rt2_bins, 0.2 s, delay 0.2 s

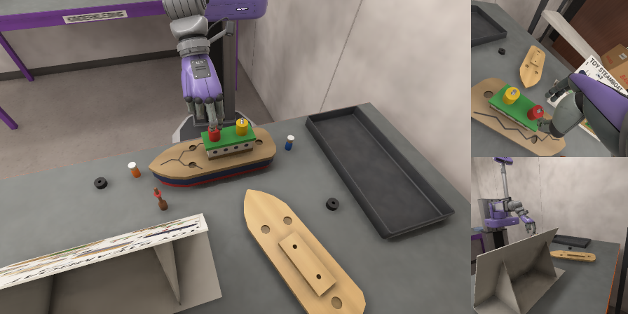R 680 -57 190, 0 0 -100, 99 13 0, 44, tips 15 18 122, 24 77 123, 6 77 123, -8 31 78, -19 33 70. Base. Camera 1102 -80 574, -61 11 -79, 17 99 1

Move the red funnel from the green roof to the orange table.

0 128 129 117 128 128 128 134 128 128 128 128 128 128 128 128 128 128 128 128 128 128 128 128 128 128
